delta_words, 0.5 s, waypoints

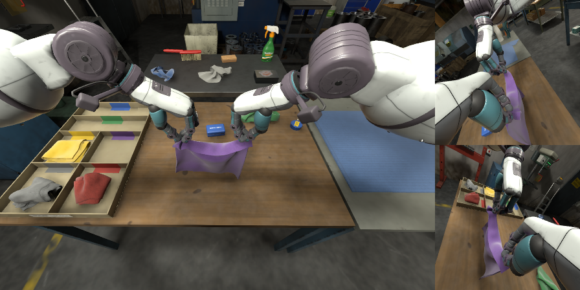R 81 338 311, 0 100 0, -83 0 56, 0, tips 23 57 149, 31 67 153, 5 68 153. L -105 338 311, 0 100 0, -98 0 -20, 0, tips 22 -52 151, 30 -71 154, 6 -66 153. Base. Head 0 50. Camera 1408, 0 77 64, 100 0 0

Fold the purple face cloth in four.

R down 10 away 7 open 1t502516493i499486494m501495497 L right 1 down 10 away 8 tipleft 1t503479491i499516493m501504498 B500500500 E499500
